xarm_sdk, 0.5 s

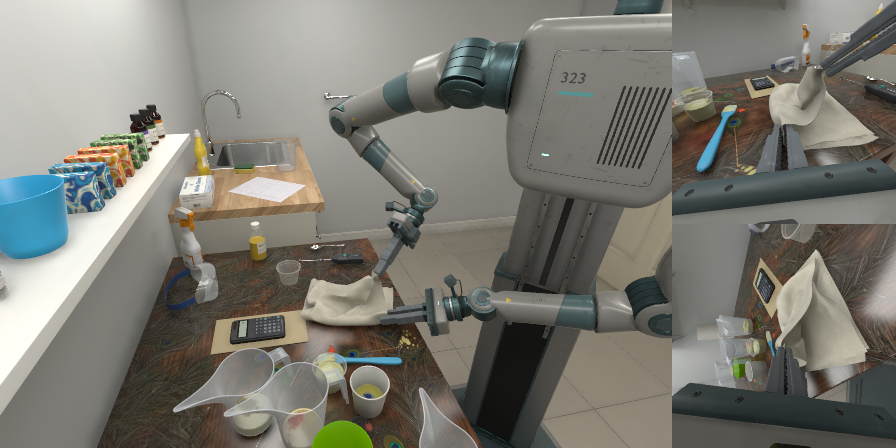R 112 -395 925, 78 -14 -62, -60 14 -79, 2. L 174 -338 826, 37 -87 -34, -91 -41 7, 10. Camera 862 -38 1508, -73 -50 -46, -56 83 0
right.set_servo_cartesian([112.3, -395.1, 925.2, -128.0, 1.7, -101.2])
right.set_gripper_position(14)
left.set_servo_cartesian([174.4, -337.8, 826.4, 168.0, -69.6, -54.3])
left.set_gripper_position(64)

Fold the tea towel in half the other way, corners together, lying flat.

right.set_servo_cartesian([112.2, -395.2, 924.9, -128.1, 1.7, -101.2])
right.set_gripper_position(3)
left.set_servo_cartesian([173.9, -338.2, 827.0, 179.1, -70.1, -66.1])
left.set_gripper_position(31)
